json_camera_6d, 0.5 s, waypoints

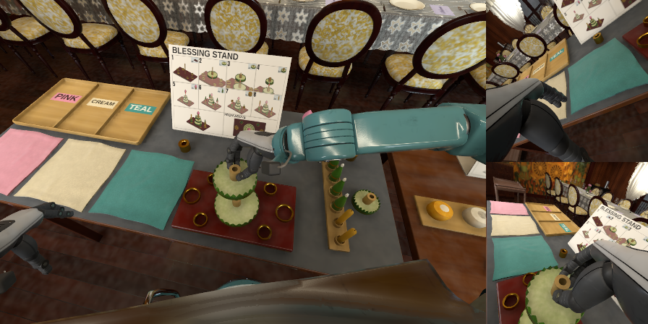R -14 19 463, -39 67 64, -47 -74 48, 17, tips 15 32 124, 22 65 125, 3 61 125. L -409 169 449, 0 57 82, 14 81 -57, 96, tips 15 12 123, 21 -106 124, 4 -106 125. Base. Head -8 55. Camera 610, 0 -57 -82
{"right": {"position": [-0.014, 0.019, 0.463], "rotation": [-0.791, 0.115, -0.601, -0.474, -0.736, 0.483], "gripper": 0.017, "thumb": [0.015, 0.032, 0.124], "index": [0.022, 0.065, 0.125], "middle": [0.003, 0.061, 0.125]}, "left": {"position": [-0.409, 0.169, 0.449], "rotation": [0.990, -0.114, 0.079, 0.139, 0.812, -0.568], "gripper": 0.096, "thumb": [0.015, 0.012, 0.123], "index": [0.021, -0.106, 0.124], "middle": [0.004, -0.106, 0.125]}, "base": [0.000, 0.000, 0.000], "head": [-0.139, 0.961]}

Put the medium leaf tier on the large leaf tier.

{"right": {"position": [-0.014, 0.027, 0.474], "rotation": [-0.790, 0.115, -0.602, -0.474, -0.736, 0.482], "gripper": 0.002, "thumb": [0.017, 0.053, 0.116], "index": [0.020, 0.050, 0.120], "middle": [0.005, 0.055, 0.122]}, "left": {"position": [-0.409, 0.170, 0.449], "rotation": [0.990, -0.114, 0.079, 0.139, 0.812, -0.568], "gripper": 0.096, "thumb": [0.015, 0.012, 0.123], "index": [0.021, -0.106, 0.124], "middle": [0.004, -0.106, 0.125]}, "base": [0.000, 0.000, 0.000], "head": [-0.138, 0.961]}
